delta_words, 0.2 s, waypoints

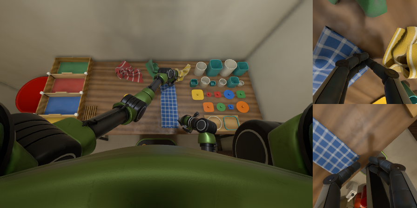R 181 819 160, 0 100 0, 75 0 -66, 18, tips 0 -19 146, 12 17 147, -12 17 146. L 122 884 520, 7 100 5, 76 -8 64, 0, tips 0 6 146, 12 -1 147, -12 -3 148. Base. Head 0 69. Camera 905, 0 93 36, 100 0 0

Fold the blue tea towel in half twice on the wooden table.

R right 0 open 1t500500500i500500500m500500500 L left 2t500493497i500505498m500506497 E500500
